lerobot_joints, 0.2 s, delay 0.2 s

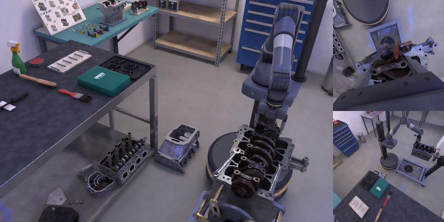R joints -17 44 67 0 68 14, 573 154 990, 0 0 -100, -6 100 0, 95. Torso joints 530. Base. Camera 1722 328 1864, -69 -41 -60, -52 86 2
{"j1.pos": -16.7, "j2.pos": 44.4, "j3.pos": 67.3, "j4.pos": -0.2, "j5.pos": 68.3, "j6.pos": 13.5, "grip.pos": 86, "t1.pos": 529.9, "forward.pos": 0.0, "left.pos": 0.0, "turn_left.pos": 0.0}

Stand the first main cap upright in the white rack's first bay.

{"j1.pos": -16.7, "j2.pos": 43.9, "j3.pos": 67.0, "j4.pos": -0.2, "j5.pos": 69.0, "j6.pos": 13.5, "grip.pos": 77, "t1.pos": 530.1, "forward.pos": 0.2, "left.pos": 0.0, "turn_left.pos": 0.0}
